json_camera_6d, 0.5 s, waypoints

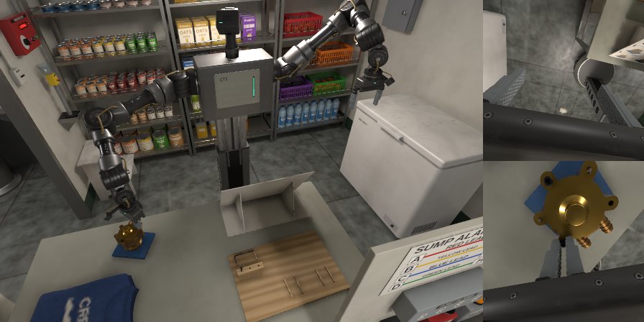R -450 279 1108, 4 77 63, -81 -34 47, 9. L 546 -253 1140, 4 78 63, -97 19 -18, 110. Base. Camera 1023, -4 -78 -63
{"right": {"position": [-0.450, 0.279, 1.108], "rotation": [-0.582, 0.532, -0.615, -0.812, -0.344, 0.471], "gripper": 0.009}, "left": {"position": [0.546, -0.253, 1.140], "rotation": [0.257, 0.602, -0.756, -0.966, 0.188, -0.178], "gripper": 0.110}, "base": [0.000, 0.000, 0.000]}

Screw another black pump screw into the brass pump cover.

{"right": {"position": [-0.451, 0.279, 1.108], "rotation": [-0.985, -0.073, 0.154, 0.165, -0.626, 0.762], "gripper": 0.008}, "left": {"position": [0.546, -0.253, 1.140], "rotation": [0.256, 0.603, -0.756, -0.966, 0.188, -0.178], "gripper": 0.110}, "base": [0.000, 0.000, -0.001]}
